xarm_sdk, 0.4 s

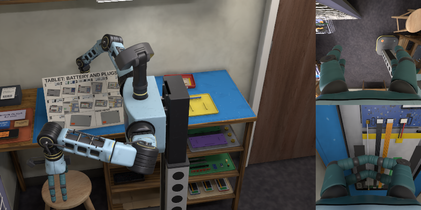R 308 -662 853, 0 0 -100, -1 100 0, 0, tips 19 -5 108, 19 4 108, -19 4 108, -19 -4 108. L 387 409 1190, 0 0 -100, 0 -100 0, 112, tips 19 66 131, 19 -66 131, -19 -66 131, -19 66 131. Base. Camera 207 1409 2227, -13 -80 -59, -99 16 1
right.set_servo_cartesian([308.4, -662.2, 853.3, 179.9, 0.1, -179.3])
right.set_gripper_position(0)
right.move_thumb(18.6, -4.6, 108.4)
right.move_index(18.6, 3.6, 108.2)
right.move_middle(-18.6, 3.9, 107.9)
right.move_ring(-18.6, -4.4, 108.2)
left.set_servo_cartesian([387.3, 408.5, 1189.6, 180.0, 0.1, 0.0])
left.set_gripper_position(850)
left.move_thumb(18.6, 66.1, 131.1)
left.move_index(18.6, -66.1, 131.0)
left.move_middle(-18.6, -66.1, 131.0)
left.move_ring(-18.6, 66.1, 131.0)
base.move(0.0, 0.0, 0.0)

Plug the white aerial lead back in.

right.set_servo_cartesian([307.2, -661.7, 851.8, 179.9, 0.1, -179.3])
right.move_thumb(18.5, -3.2, 107.4)
right.move_index(18.6, 0.3, 106.2)
right.move_middle(-18.6, 0.9, 106.0)
right.move_ring(-18.6, -1.6, 106.1)
base.move(0.1, -0.2, 0.0)
